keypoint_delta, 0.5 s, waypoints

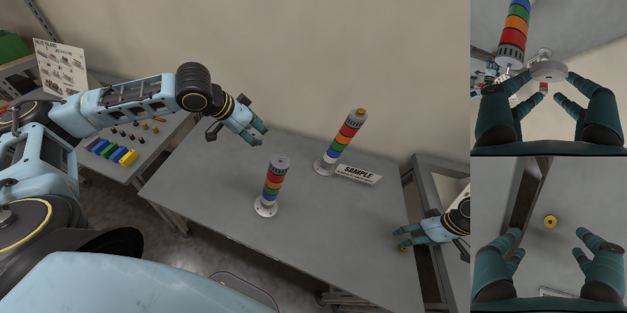R 601 634 160, 1 100 0, -100 1 -6, 80, tips 19 -48 131, 19 48 131, -19 48 131, -19 -48 131. L 62 337 368, 63 73 28, -41 1 91, 48, tips 18 32 131, 19 -32 131, -19 -16 128, -19 16 128. Base. Camera 709, 0 78 63, 100 0 0

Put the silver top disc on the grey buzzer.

R500499499496501500505501500t500500500i500499499m500500500r500500500 L569495451509498485495498511t500490499i500515497m500500500r500500500 B500500500
